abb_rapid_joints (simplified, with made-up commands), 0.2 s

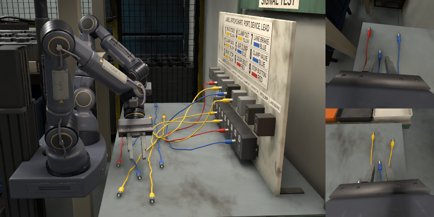R joints -9 6 5 130 -63 75 133, 322 -325 64, 8 -65 -76, -99 -12 0, 30. L joints 15 6 25 128 -63 78 134, 315 348 65, -1 64 -77, 100 2 0, 31. Torso joints 379. Base. Camera 361 -1406 532, 4 96 -28, 100 -4 0
T_ROB_R: MoveAbsJ [-9.0,6.2,5.4,130.4,-63.5,75.1,132.8], v10, fine, tool0;
T_ROB_R: g_MoveTo 29.5;
T_ROB_L: MoveAbsJ [15.2,6.4,25.4,128.0,-63.0,78.4,134.4], v10, fine, tool0;
T_ROB_L: g_MoveTo 30.5;
Set_torso [379.4];
Set_base [0.0,0.0,0.0];

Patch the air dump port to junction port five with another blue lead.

T_ROB_R: MoveAbsJ [-6.6,7.9,3.4,132.1,-67.0,70.4,134.2], v150, fine, tool0;
T_ROB_L: MoveAbsJ [17.5,8.3,23.0,129.2,-67.2,74.6,136.1], v150, fine, tool0;
T_ROB_L: g_MoveTo 27.5;
Set_base [-0.2,0.0,0.0];
